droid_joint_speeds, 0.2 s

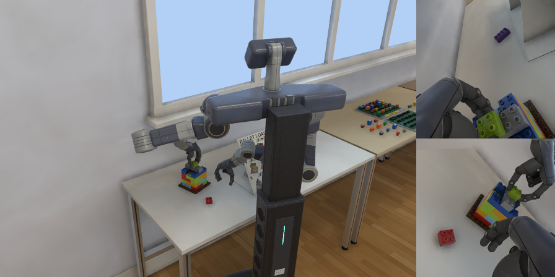R joints -19 0 -56 109 -22 -79 37, 230 120 904, 0 0 -100, 80 60 0, 52, tips 15 13 124, 24 80 125, 6 80 125, -10 40 66, -21 39 60. L joints 75 76 -116 101 92 -34 -36, 417 229 917, 0 -1 -100, -59 80 -1, 25, tips 15 -24 124, 23 -64 125, 7 -64 124, -10 -43 56, -22 -42 51. Torso joints 675. Base. Camera -1215 610 1917, 86 -24 -46, -28 -96 -1

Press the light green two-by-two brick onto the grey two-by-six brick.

[0.00, -0.01, 0.00, 0.01, -0.01, 0.00, 0.00, 0.46, 0.000, 0.000, 0.000, 0.000, 0.000, 0.000, 0.000, 0.000, 0.000, 0.000, 0.000, 0.000, 0.000, 0.000, 0.000, 0.02, 0.08, 0.06, 0.09, 0.01, -0.05, 0.08, 0.88, -0.009, 0.127, 0.050, 0.008, -0.059, 0.023, 0.006, -0.051, 0.025, 0.000, 0.000, 0.000, 0.000, 0.000, 0.000, 0.000, 0.000, 0.000, 0.00]
